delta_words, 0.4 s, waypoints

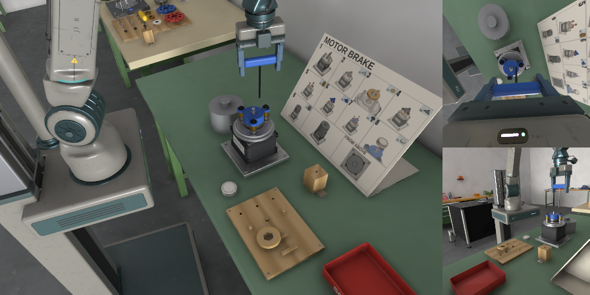R 64 444 744, 0 100 1, 99 0 16, 84. Base. Camera 737, -6 70 72, 100 8 0

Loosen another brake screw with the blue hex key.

R left 22 up 4 away 1 cw 51 close 10 B500500500
